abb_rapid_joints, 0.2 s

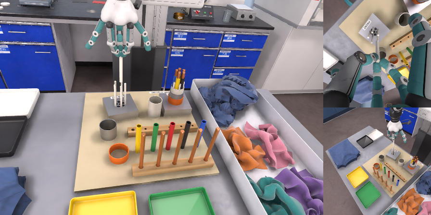R joints 21 16 137 1 27 -21, 388 -126 266, 0 1 -100, 100 -2 0, 5, tips 0 -9 146, 89 -29 145, 7 9 147, -6 8 147, -95 -31 143. Torso joints 884. Camera 995 -156 548, -74 23 -63, 21 97 11
MoveAbsJ [21.4,15.5,137.4,1.1,26.9,-21.1], vmax, fine, tool0;
g_MoveTo 4.8;
Set_thumb [0.0,-9.5,146.3];
Set_index [88.9,-29.0,144.6];
Set_middle [6.9,9.5,146.5];
Set_ring [-5.9,8.1,146.5];
Set_little [-95.0,-30.7,143.2];
Set_torso [883.6];

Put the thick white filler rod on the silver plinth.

MoveAbsJ [22.7,18.5,139.0,0.8,22.3,-21.8], vmax, fine, tool0;
g_MoveTo 0.0;
Set_thumb [0.0,3.1,138.5];
Set_index [89.0,-29.1,144.5];
Set_middle [0.7,-0.4,139.8];
Set_ring [0.8,-0.8,140.5];
Set_little [-99.7,-32.2,139.8];
